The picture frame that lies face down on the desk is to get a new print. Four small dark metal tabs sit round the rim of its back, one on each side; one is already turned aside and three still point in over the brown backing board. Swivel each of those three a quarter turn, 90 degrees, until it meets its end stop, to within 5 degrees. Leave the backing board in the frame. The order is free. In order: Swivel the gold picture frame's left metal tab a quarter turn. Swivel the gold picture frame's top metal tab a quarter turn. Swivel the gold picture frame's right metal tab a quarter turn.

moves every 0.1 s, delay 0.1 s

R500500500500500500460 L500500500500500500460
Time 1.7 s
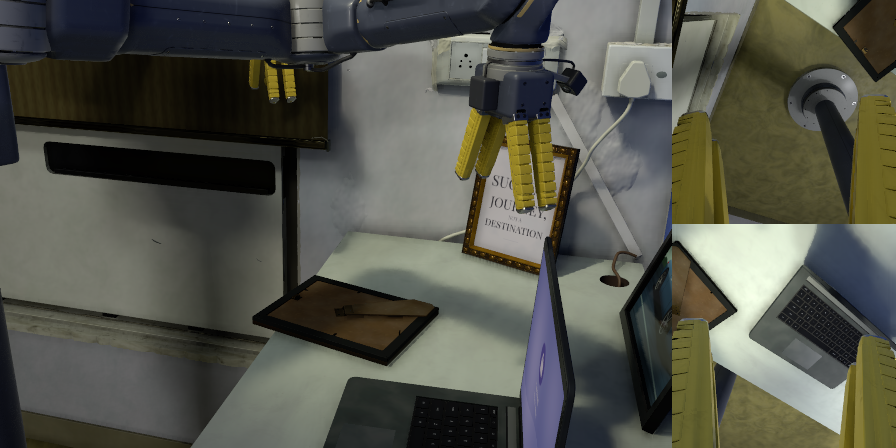C521 R554569459500600500534500406110e492526517 L473561574500600500534500406110e396509611

R501499500499499498460 L500500500500500500460
R502497500496497495460 L500500500500500500460
R503496501494495490460
R504496502493493487460 L500500500500500500460
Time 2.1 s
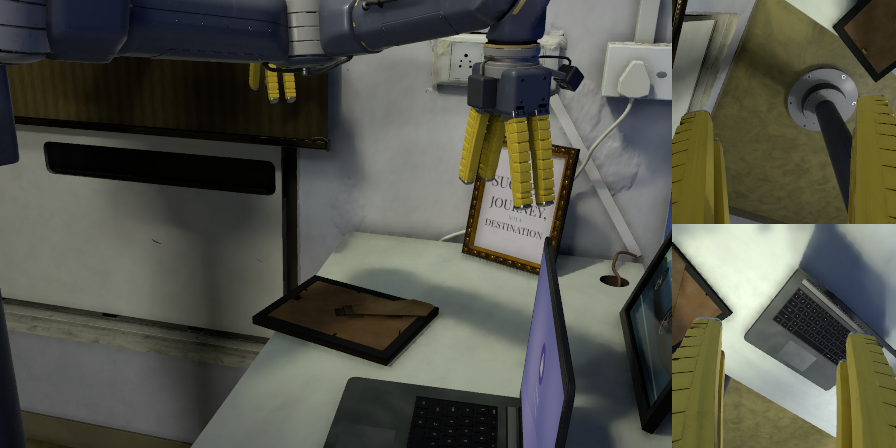C521 R555568459505600497537495407090e491527518 L473561574500600500534500406103e396509611

R505496503492491485460 L500500500500500500460
R506496505492491484460 L500500500500500500460
R506497507493491483460 L500500500500500500460
R505497508494491483460 L500500500500500500460
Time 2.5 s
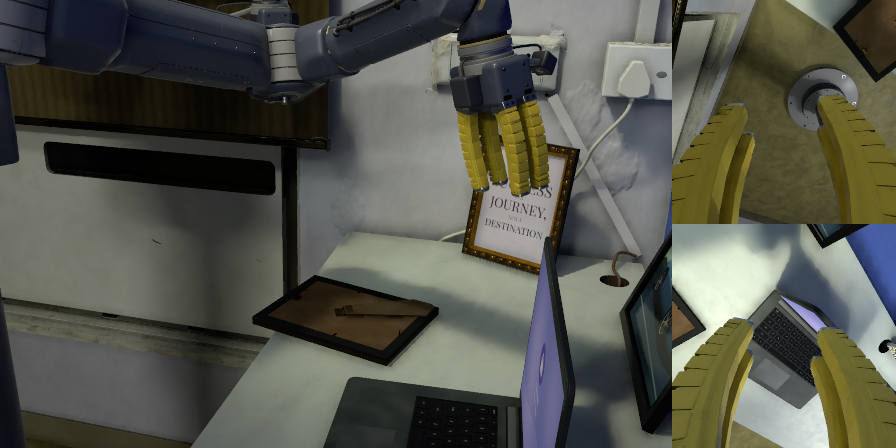C521 R557566461527596489545477414046e482539521 L473561574500600500534500406051e396509611

R504498510495490483460 L500500500500500500460
R504500512496490483500 L500500500500500500469
R503501513497490483500e475545493 L501502495500500498500
R503502515498489483500e476556482 L502506488501501496500
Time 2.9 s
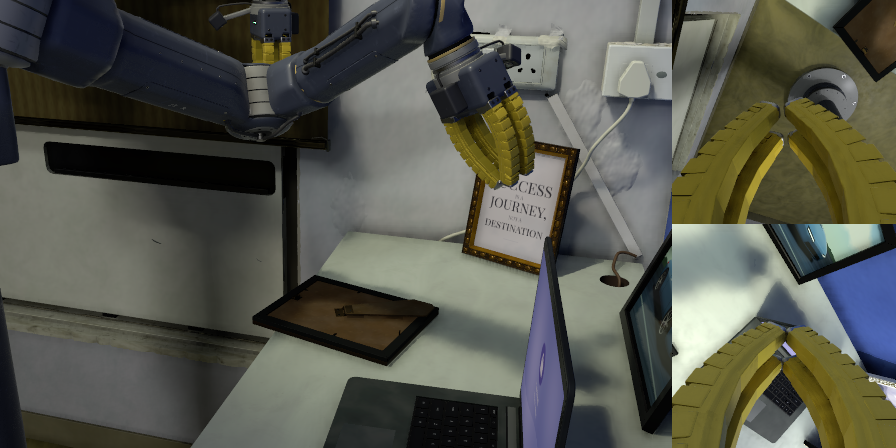C521 R559566466551585488549460422000e473554522 L474561574500600500535500406000e396509611

R501503518499489483500e478565470 L503512480502501494500
R500506520500488484500e478569460 L504516473502501492500
R497508524502486485500e478566453 L505519470503501491500
R494510527503484486500e477558453 L505521469503501490500
